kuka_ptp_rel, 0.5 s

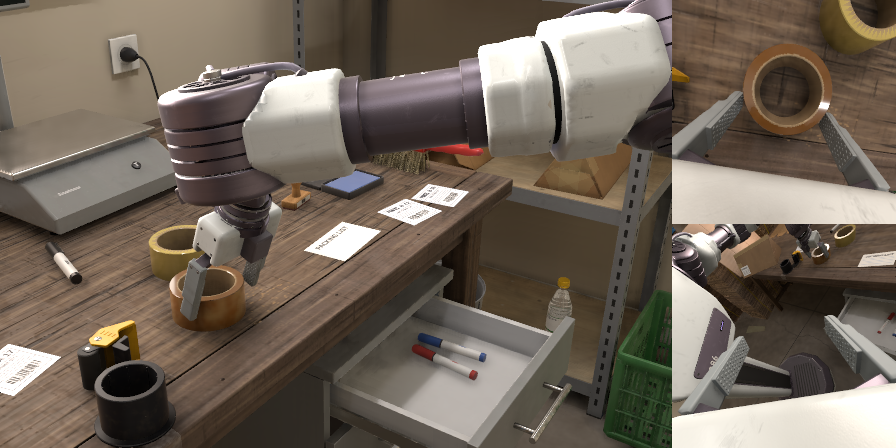R joints 61 57 -28 138 -62 36 -74, 328 -79 612, -16 86 -48, 96 3 -28, 104. L joints 47 76 -55 93 -71 -27 -39, 461 561 312, 26 24 -94, 67 -74 0, 104. Torso joints 679. Camera -441 565 827, 89 -16 -42, -18 -98 0

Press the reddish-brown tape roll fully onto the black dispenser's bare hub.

R: PTP_REL {A1 0.00, A2 0.03, A3 0.04, A4 0.08, A5 0.04, A6 0.00, A7 0.08}
L: PTP_REL {A1 1.26, A2 -2.61, A3 0.00, A4 -7.63, A5 1.53, A6 0.68, A7 -6.05}
